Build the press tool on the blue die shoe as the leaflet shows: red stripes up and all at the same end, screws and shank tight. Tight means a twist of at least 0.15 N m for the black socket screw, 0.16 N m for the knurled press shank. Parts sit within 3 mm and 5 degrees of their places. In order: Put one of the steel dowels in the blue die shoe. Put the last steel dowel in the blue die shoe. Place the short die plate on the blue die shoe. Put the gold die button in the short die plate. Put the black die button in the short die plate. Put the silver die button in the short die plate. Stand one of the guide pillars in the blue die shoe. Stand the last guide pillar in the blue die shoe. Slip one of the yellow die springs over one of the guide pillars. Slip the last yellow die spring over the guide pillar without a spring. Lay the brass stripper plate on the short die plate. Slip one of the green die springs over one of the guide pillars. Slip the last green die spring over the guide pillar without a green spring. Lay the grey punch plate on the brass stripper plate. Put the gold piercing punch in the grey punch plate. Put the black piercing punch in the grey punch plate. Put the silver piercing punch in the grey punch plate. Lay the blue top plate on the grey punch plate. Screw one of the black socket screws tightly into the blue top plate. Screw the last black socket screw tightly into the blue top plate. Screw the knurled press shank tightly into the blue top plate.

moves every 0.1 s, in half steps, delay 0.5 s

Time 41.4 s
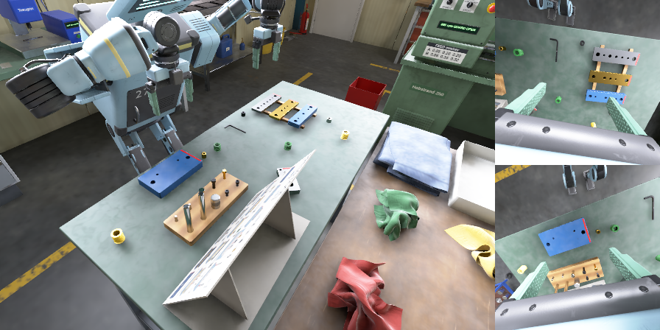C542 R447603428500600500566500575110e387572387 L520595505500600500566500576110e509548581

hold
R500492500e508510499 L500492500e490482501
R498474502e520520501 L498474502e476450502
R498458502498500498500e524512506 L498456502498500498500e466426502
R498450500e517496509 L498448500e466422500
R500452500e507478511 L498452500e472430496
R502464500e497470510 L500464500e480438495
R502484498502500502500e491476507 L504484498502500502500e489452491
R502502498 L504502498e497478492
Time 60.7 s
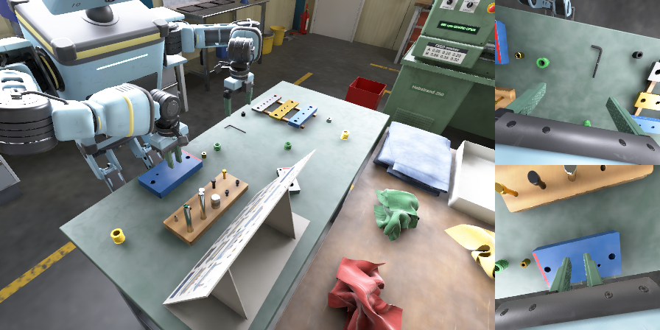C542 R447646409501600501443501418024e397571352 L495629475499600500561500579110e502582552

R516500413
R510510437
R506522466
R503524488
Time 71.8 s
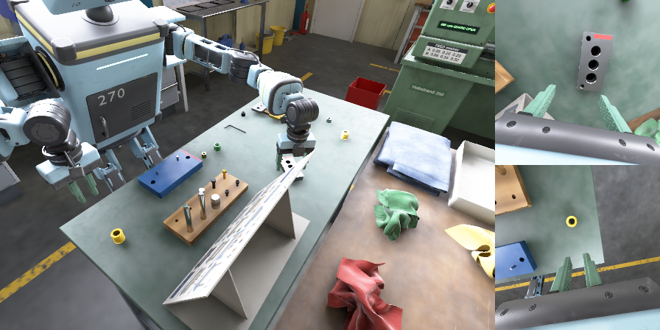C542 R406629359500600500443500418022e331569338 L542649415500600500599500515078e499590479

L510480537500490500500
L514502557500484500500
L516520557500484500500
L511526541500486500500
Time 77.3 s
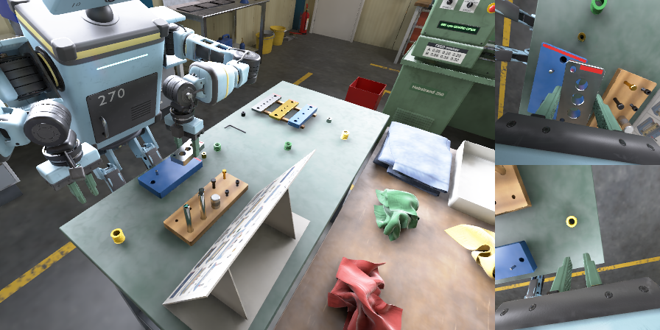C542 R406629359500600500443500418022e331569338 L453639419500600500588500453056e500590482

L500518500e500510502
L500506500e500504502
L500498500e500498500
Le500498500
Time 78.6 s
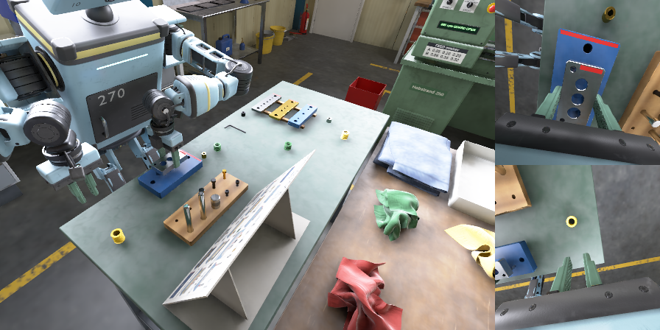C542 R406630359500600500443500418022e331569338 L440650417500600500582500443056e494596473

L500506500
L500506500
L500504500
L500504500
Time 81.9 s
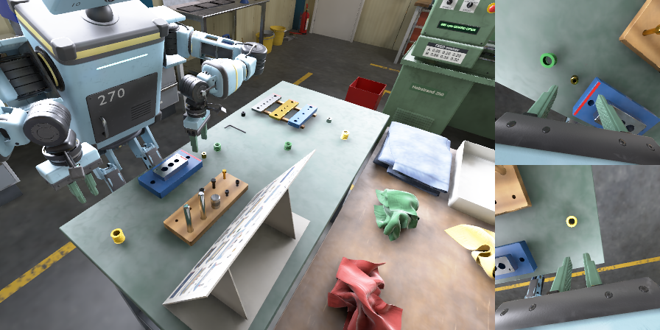C542 R406630359500600500443500418022e331569338 L462649442500600500471500404070e507591505

L504514500500500500466
L508528499
L506530500
L502524500
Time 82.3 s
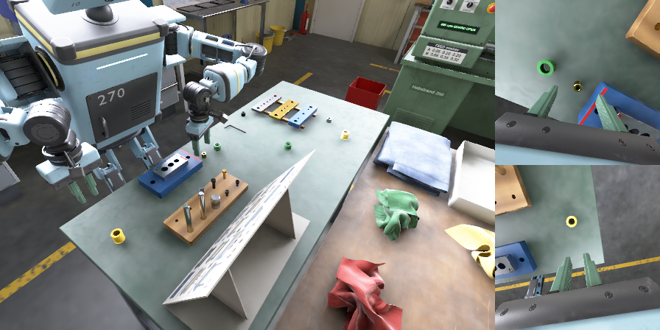C542 R406630359500600500443500418022e331569338 L463654443500600501466501406070e507592506

L500514500
hold
L500500500
hold
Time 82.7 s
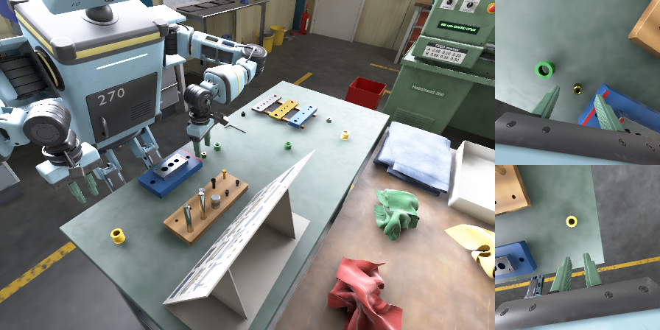C542 R406630359500600500443500418022e331569338 L464657443500600501466501406056e507594507

L500500500500500500464
hold
hold
hold
hold
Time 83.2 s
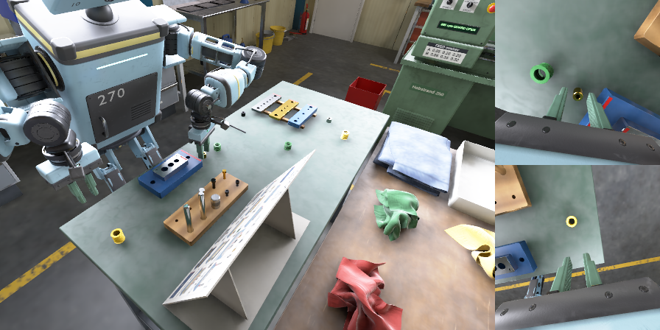C542 R406629359500600500443500418022e331569338 L464660443500600501466501406036e507596507

hold
L498478498
L494452494
L481436481
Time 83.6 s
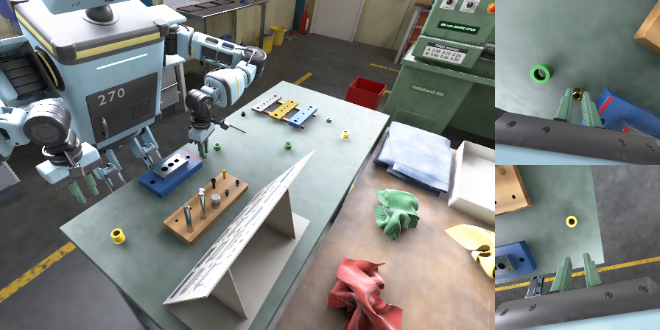C542 R406630359500600500443500418022e331569338 L464660443500600501466501406017e507596507

L464434466
L447450448
L436470438
L436484438e470490410
L443490446
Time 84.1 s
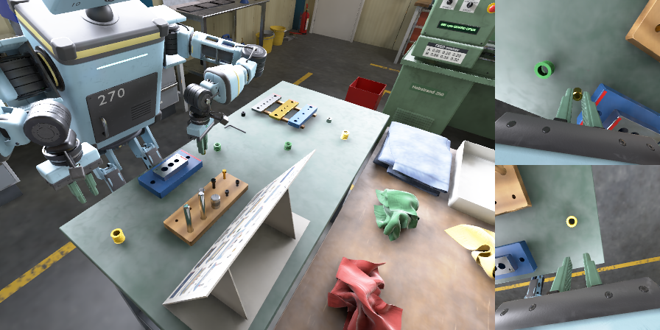C542 R406629359500600500443500418022e331569338 L463654442500600500467500406017e507593506

L458502461
L476512476
L489518489
L496518496
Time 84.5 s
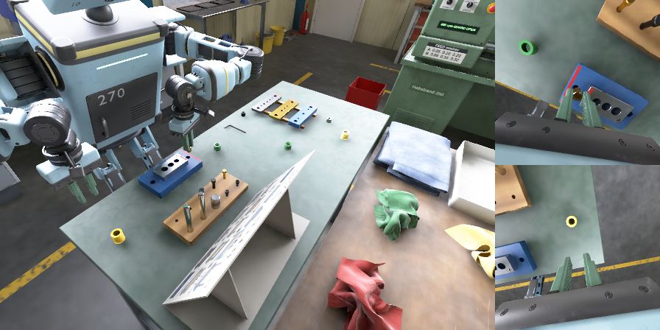C542 R406630359500600500443500418022e331569338 L451644431500600501466501406017e504589490

L500512500
hold
hold
hold
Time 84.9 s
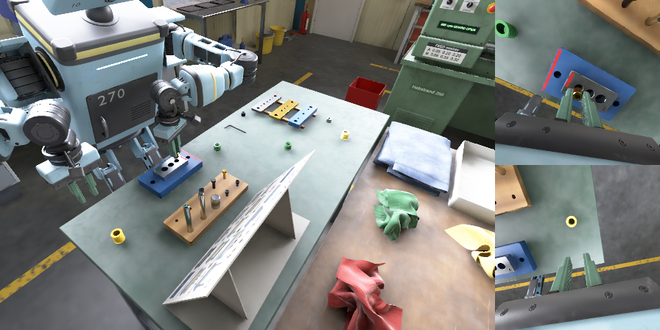C542 R406629359500600500443500418022e331569338 L444645423500600501466501406017e498589478

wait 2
L502502500
L500504500
L500508500
L500508500
L500510500
L500510500
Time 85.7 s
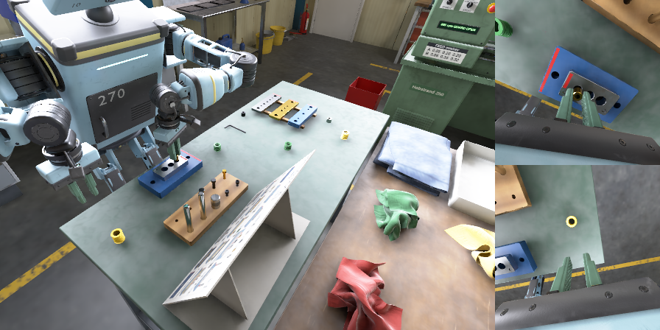C542 R406630359500600500443500418022e331569338 L443647423500600501466501406017e498591478

L500510500
L500510500
L500508500
hold
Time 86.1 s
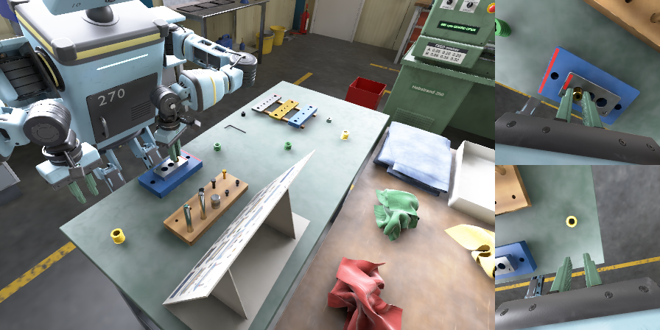C542 R406630359500600500443500418022e331569338 L443649423500600501466501406017e498591478

hold
hold
L500500500500500500521
hold
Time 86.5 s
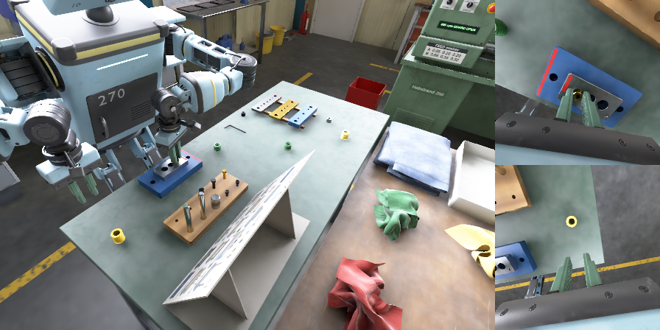C542 R406630359500600500443500418022e331569338 L443651423500600501466501406017e498593478

hold
hold
L502488504
L505468512
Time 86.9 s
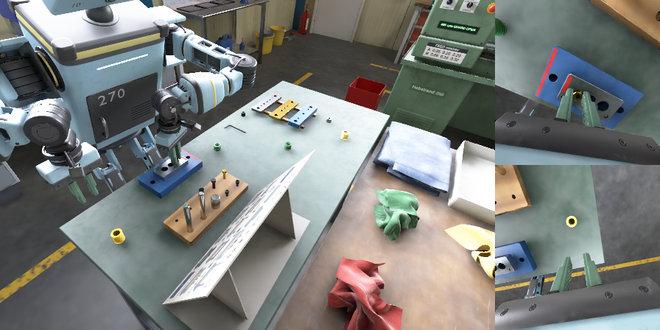C542 R406629359500600500443500418022e331569338 L443651423500600501466501406017e498593478

L518464533
L536478561
L549494581
L552502590e535492605
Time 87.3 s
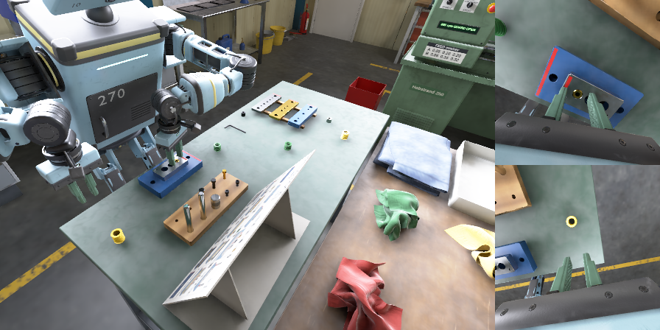C542 R406630359500600500443500418022e331569338 L443651423500600501466501406038e498593478

L550504591e529490610
L550504591
L550504593
L550504593
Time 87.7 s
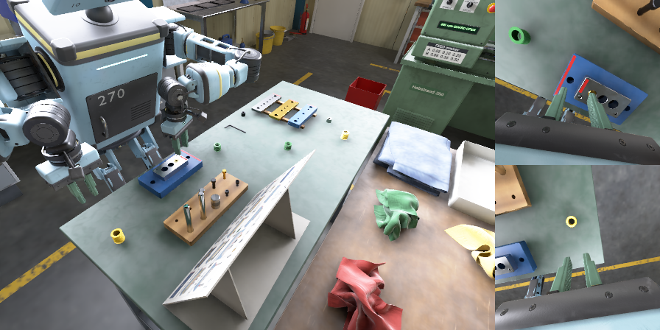C542 R406630359500600500443501418022e331569338 L449645433500600500466500406038e502590485

L550506591
L550506590
L550504590
L552506590
